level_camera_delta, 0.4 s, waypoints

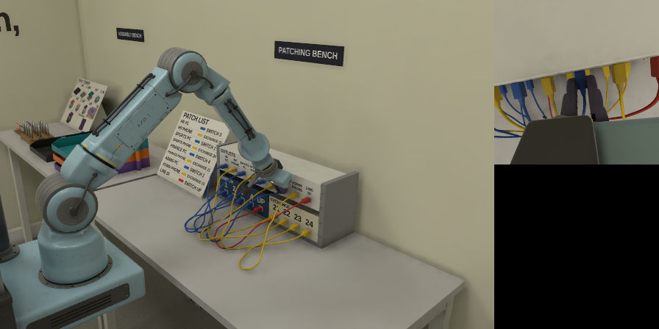R 102 543 1310, 43 83 37, 65 0 -76, 14. Base. Camera 1446, 0 33 94, 100 0 0

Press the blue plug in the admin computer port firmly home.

R499501499499500500515 B500500500
